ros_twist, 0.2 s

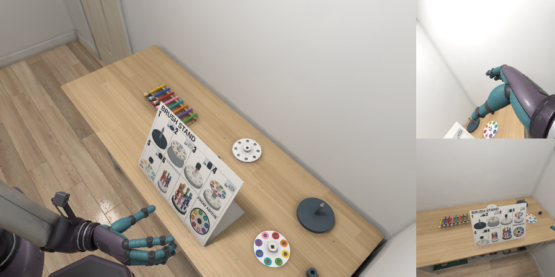R 447 -187 1220, 99 -1 -15, 4 -92 38, 96, tips 15 -12 123, 21 106 124, 4 106 125, -13 107 122, -28 104 102. Base. Camera 425 -452 1836, 29 55 -79, 88 -47 0

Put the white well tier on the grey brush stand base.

twist: {linear: {x: 0.005, y: -0.008, z: -0.003}, angular: {x: 0.00, y: 0.00, z: 0.00}}
gripper: {position: 0.096}
thumb: {thumb_x: 0.000, thumb_y: 0.000, thumb_z: 0.000}
index: {index_x: 0.000, index_y: 0.000, index_z: 0.000}
middle: {middle_x: 0.000, middle_y: 0.000, middle_z: 0.000}
ring: {ring_x: 0.000, ring_y: 0.000, ring_z: 0.000}
little: {little_x: 0.000, little_y: 0.000, little_z: 0.000}
cmd_vel: {linear: {x: 0.142, y: -0.134}, angular: {z: 0.16}}
